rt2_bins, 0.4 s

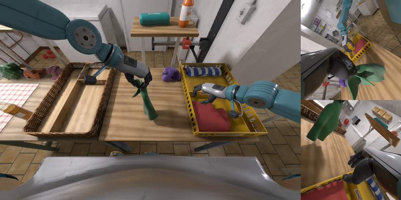R 413 -248 153, 16 13 -98, 75 62 20, 35, tips 15 22 124, 21 72 125, 4 72 125. L 393 38 276, 15 -7 -99, -3 100 -7, 2, tips 17 -39 123, 20 -55 124, 4 -57 124. Base. Head 0 57. Camera 126 0 583, 54 0 -84, 0 -100 0

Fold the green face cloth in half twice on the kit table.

0 127 134 126 132 131 126 161 128 127 128 128 129 128 128 129 128 128 128 128 128 128 128 255 128 128 128 128 128 128 128 128 128 128 128 128 128 128
